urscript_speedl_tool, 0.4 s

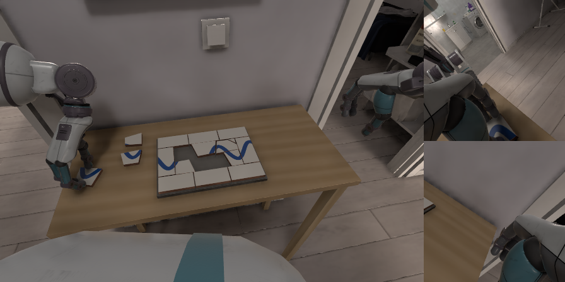R 385 378 446, 0 100 1, -17 -1 98, 56, tips 21 20 153, 30 96 155, 6 96 155. L -375 497 369, 0 100 0, 16 0 99, 37, tips 22 -31 153, 30 -87 154, 6 -90 154. Camera 525, -1 71 70, 100 1 0

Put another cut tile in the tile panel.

speedl(in_tool([0.000, 0.000, 0.000, 0.00, 0.00, 0.00]), a=5) # right
rq_move(134) # right
set_thumb([0.000, 0.000, 0.000]) # right
set_index([0.000, 0.000, 0.000]) # right
set_middle([0.000, 0.000, 0.000]) # right
speedl(in_tool([0.000, 0.000, -0.007, 0.00, 0.00, 0.00]), a=5) # left
rq_move(209) # left
set_thumb([0.002, -0.007, -0.001]) # left
set_index([0.000, 0.003, 0.000]) # left
set_middle([0.000, 0.000, 0.000]) # left
